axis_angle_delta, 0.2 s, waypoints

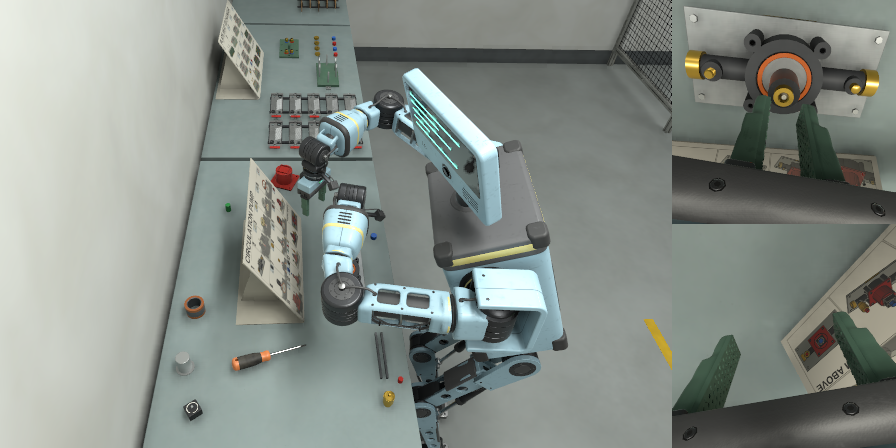R 497 -267 122, 0 0 -100, 51 86 0, 76. L 383 -78 123, 0 0 -100, 0 100 0, 23. Base. Camera 402 962 1260, 1 -71 -70, -100 -6 4

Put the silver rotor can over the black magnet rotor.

right position: 0.0 0.0 0.0
left position: 0.0 0.0 0.0; rotation: 0.75 0.66 -0.04 0.1
base: 0.6 -0.2 -1.2
